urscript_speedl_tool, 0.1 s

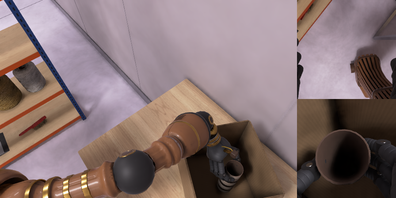R 222 872 277, 47 74 -48, -72 0 -69, 55, tips 0 -39 144, 23 29 146, 0 33 147, -23 29 146. L -986 647 539, 18 93 32, 94 -7 -32, 126, tips 0 76 145, 23 -74 147, 0 -74 147, -23 -74 147. Camera 1080, -8 81 58, 100 10 0

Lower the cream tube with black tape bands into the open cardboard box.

speedl(in_tool([0.011, 0.012, 0.009, 0.00, 0.00, 0.00]), a=5) # right
rq_move(174) # right
set_thumb([0.000, 0.000, 0.000]) # right
set_index([0.000, 0.000, 0.000]) # right
set_middle([0.000, 0.000, 0.000]) # right
set_ring([0.000, 0.000, 0.000]) # right
speedl(in_tool([-0.002, 0.006, -0.002, 0.00, 0.00, 0.00]), a=5) # left
rq_move(0) # left
set_thumb([0.000, 0.000, 0.000]) # left
set_index([0.000, 0.000, 0.000]) # left
set_middle([0.000, 0.000, 0.000]) # left
set_ring([0.000, 0.000, 0.000]) # left
